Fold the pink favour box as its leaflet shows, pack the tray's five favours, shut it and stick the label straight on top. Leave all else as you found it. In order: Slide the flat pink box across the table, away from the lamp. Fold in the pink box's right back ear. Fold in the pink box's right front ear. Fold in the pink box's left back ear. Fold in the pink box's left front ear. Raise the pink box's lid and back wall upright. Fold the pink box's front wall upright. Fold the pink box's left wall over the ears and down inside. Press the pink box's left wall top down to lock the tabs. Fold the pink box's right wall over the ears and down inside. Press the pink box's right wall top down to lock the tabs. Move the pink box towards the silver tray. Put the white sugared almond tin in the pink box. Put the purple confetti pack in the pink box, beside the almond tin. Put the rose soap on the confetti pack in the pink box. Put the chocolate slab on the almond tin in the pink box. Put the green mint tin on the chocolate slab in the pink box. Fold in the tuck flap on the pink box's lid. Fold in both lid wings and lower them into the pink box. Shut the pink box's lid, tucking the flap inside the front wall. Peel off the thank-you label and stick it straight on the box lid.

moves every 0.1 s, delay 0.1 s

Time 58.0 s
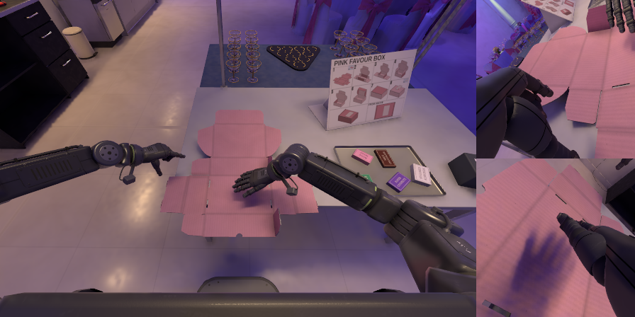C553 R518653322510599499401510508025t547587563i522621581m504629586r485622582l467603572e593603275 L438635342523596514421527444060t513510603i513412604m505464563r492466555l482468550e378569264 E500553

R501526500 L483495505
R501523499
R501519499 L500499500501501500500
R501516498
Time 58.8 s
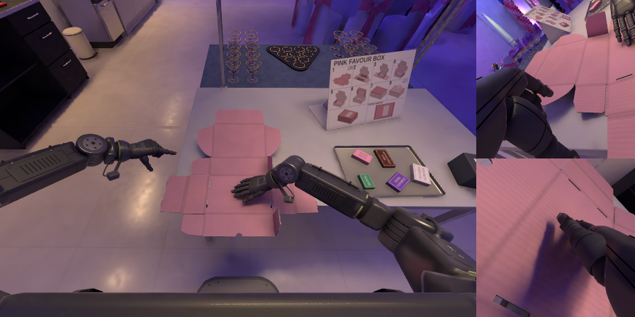C553 R518663323508600500401508509028t547587563i523622579m503634579r485623580l467603572e591606274 L433634344526595516419531450060t513510603i513412604m505464563r492466555l482468550e378571263 E500553

R501506499i500499501m500495506
Rm500494507r500497504
Rm501493509r500497503
Ri500498503m501491511r500496504
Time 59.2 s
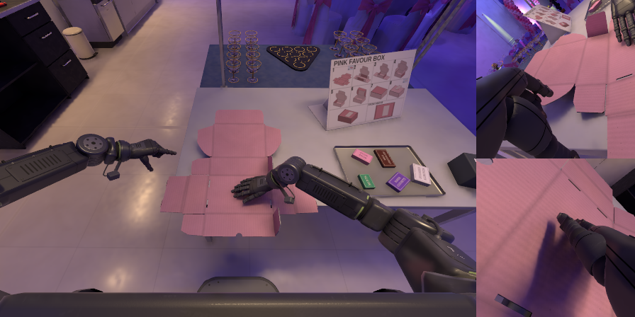C553 R518664323506600500401506509029t547587563i522623578m503634579r485624579l467603572e591606273 L433634344526595516419531450060t513510603i513412604m505464563r492466555l482468550e378571263 E500553

Ri500497504m501490512r500496505
Ri500497503m500489512r500497504 L501499499
Rm500488513r500497504
Rm500488513r500496505
Ri500496504m500488513 L501499500
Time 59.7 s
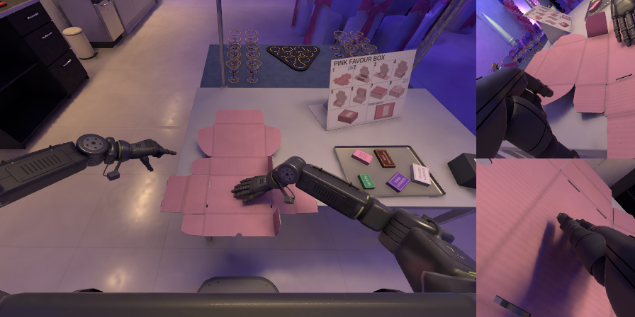C553 R518663323506600500401506509027t547587563i523621580m504633580r485623581l467603572e592606273 L434634344526595516419531450060t513510603i513412604m505464563r492466555l482468550e378571263 E500553

Rm501487514r500496505
Rr500497503
Ri500496504m501487514
Rm500486514r500497503
Rm500486515r500496504 Lt507496502i501495498m500500502
Rm500485515 Lt532477501i503487494m499497517r500502507l500500502
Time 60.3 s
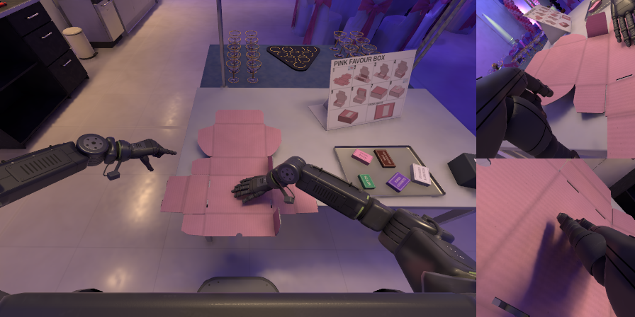C553 R518663323506600500401506509026t547587563i523620581m504632582r485622582l467603572e592606273 L434634344526595516419531450059t514510604i513412604m505464563r492466555l482468550e379571263 E500553

Lt548451489i506475485m498468541r498490533l499498517
Lt541431471i508472480m498423531r494451545l492474536
Lt507426460m499416506r494415520l486442528
Ri500497504r501497503 Lt486446468i504489490l485433503
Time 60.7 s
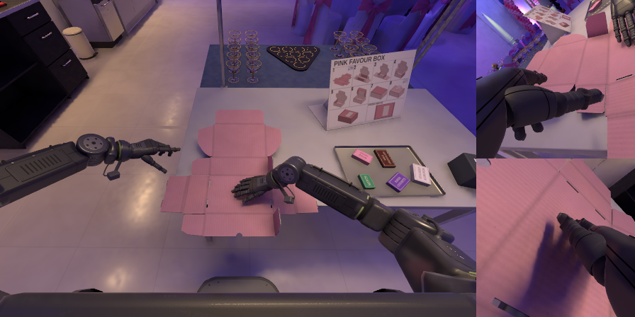C553 R518663323505600500401505509026t547587563i523620581m504631582r485621582l467603572e592606273 L434634344526595516419531450038t566442580i521386589m503396603r486422603l476443587e379571263 E500553

Rm501485515 Lt482471482l489454486
Rm501484515 Li501496495m501492493l498482487
Ri499498503m501484516r500497504 L501500500t494497500m501495495r500493493l500495494
Rm500483516 L499515506t497499500i500500499
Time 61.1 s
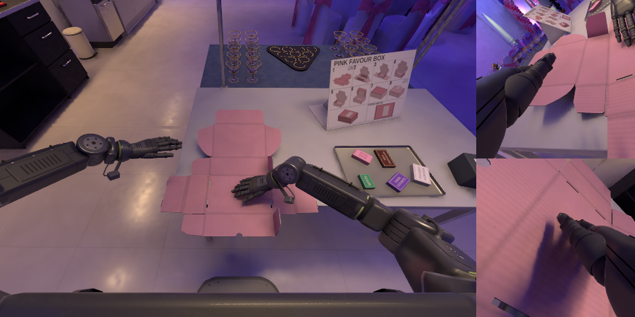C553 R518663323505600500401505509026t547587563i523620582m504631582r485621582l467603572e592606273 L434634344526595516419531450023t548413562i522381584m504373588r486382586l467398573e379571263 E500553

Rr500497503 L497535515501500499500m500498498
Ri500498502m500482517r500498503 L496553522i500500499
Ri500498502 L496562526501500499500i501497496
Rm501481518r501498502 L498563524501500499500
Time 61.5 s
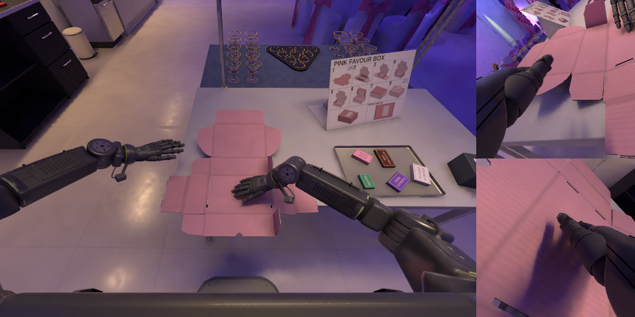C553 R518663323505600500401505509026t547587563i522620582m503631583r485621583l467603572e592606273 L432648350528595516419532450023t546413562i522384586m504371586r485378582l466397571e385581269 E500553

Rm501480518r501495505 L501560518e541549518
Rr501495504 L506551508501499499500i500497496e534540510
Rr500498501 L511540498501499500500
Ri500499501m500479518r500499501 L518526493
